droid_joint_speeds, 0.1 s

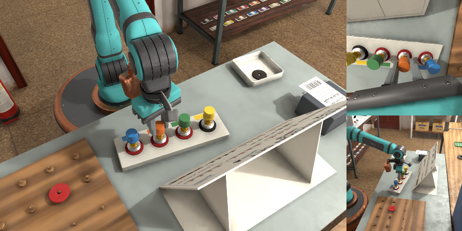R joints 33 3 101 0 76 165, 579 -337 82, 0 0 -100, -31 -95 0, 29. Camera 866 -693 664, -36 54 -76, 83 55 -1

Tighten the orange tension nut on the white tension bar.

[0.00, 0.00, 0.00, 0.00, 0.00, 0.01, 1.00]
